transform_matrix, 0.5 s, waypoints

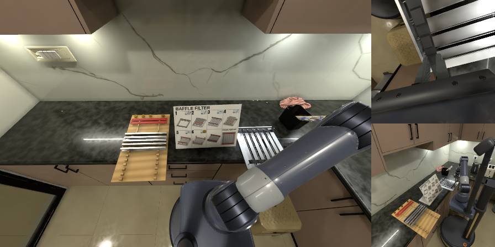R 304 -453 75, 0 0 -100, 100 3 0, 15. Base. Head 0 52. Camera 16 152 787, 62 0 -78, 0 -100 0
matrix: -0.034 0.999 0.001 0.304 0.999 0.034 0.002 -0.453 0.002 0.001 -1.000 0.075; gripper: 0.015
base: 0.000 0.000 0.000
head: 0.000 0.899

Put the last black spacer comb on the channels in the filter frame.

matrix: -0.034 0.999 0.000 0.302 0.999 0.034 0.002 -0.453 0.002 0.000 -1.000 0.067; gripper: 0.000
head: -0.001 0.898
